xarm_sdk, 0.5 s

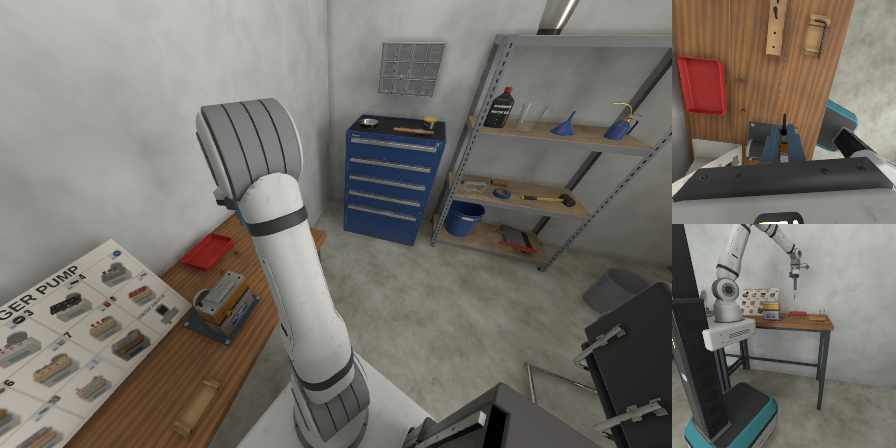R 542 -159 1046, 0 0 -100, -84 -54 0, 9. Base. Head -51 40. Camera -23 84 1496, 48 -59 -64, -77 -63 0
arm.set_servo_cartesian([542.2, -159.1, 1046.4, -180.0, -0.2, -57.0])
arm.set_gripper_position(67)
base.move(0.0, 0.0, 0.0)
head.move(-50.8, 40.1)

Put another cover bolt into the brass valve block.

arm.set_servo_cartesian([467.1, -59.1, 1062.6, -179.9, -0.2, -44.7])
arm.set_gripper_position(2)
base.move(-0.1, 0.1, 0.0)
